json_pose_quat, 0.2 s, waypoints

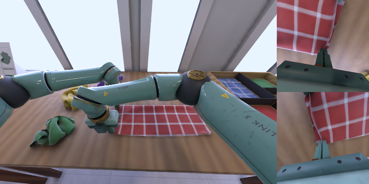R 423 120 23, 2 -11 -99, -1 -99 11, 2. L 565 119 20, -3 0 -100, 0 100 0, 2. Base. Head 0 42. Camera 229 0 431, 74 0 -67, 0 -100 0
{"right": {"position": [0.423, 0.120, 0.023], "rotation": [0.057, 0.998, -0.002, 0.012], "gripper": 0.002}, "left": {"position": [0.565, 0.119, 0.020], "rotation": [0.014, 0.000, -1.000, 0.001], "gripper": 0.002}, "base": [0.000, 0.000, 0.000], "head": [0.000, 0.732]}

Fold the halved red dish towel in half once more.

{"right": {"position": [0.423, 0.124, 0.020], "rotation": [0.070, 0.997, -0.002, 0.012], "gripper": 0.000}, "left": {"position": [0.565, 0.121, 0.016], "rotation": [0.014, -0.001, -1.000, 0.000], "gripper": 0.000}, "head": [0.002, 0.733]}
